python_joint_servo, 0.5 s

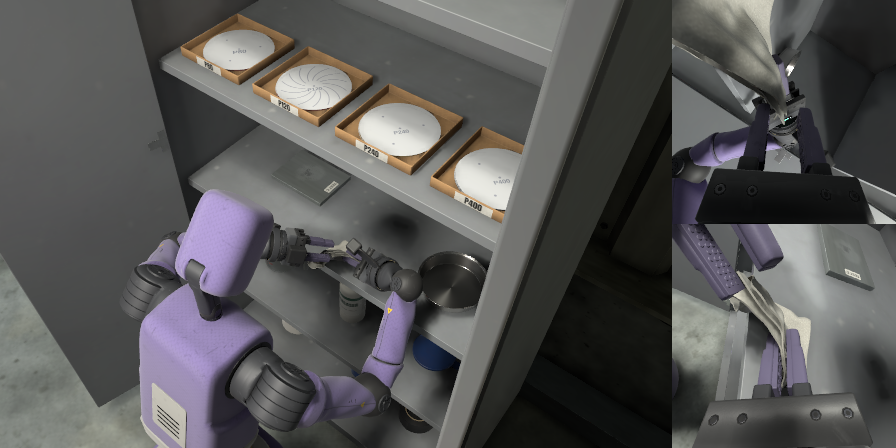R joints 53 17 -11 100 -98 86 -72, 450 -23 48, 17 91 -39, 87 5 49, 4. L joints 60 39 -41 142 37 -68 -34, 406 7 89, 69 -64 -34, 47 3 88, 24. Torso joints 131. Camera -225 -531 1110, 51 42 -75, 63 -78 0
right.servo_j([0.917, 0.304, -0.191, 1.750, -1.707, 1.505, -1.259])
right.gripper.move(0.004)
left.servo_j([1.042, 0.677, -0.709, 2.477, 0.649, -1.194, -0.601])
left.gripper.move(0.024)
torso.move(0.131)

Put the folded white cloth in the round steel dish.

right.gripper.move(0.005)
left.servo_j([0.983, 0.856, -0.606, 2.497, 0.748, -1.093, -0.644])
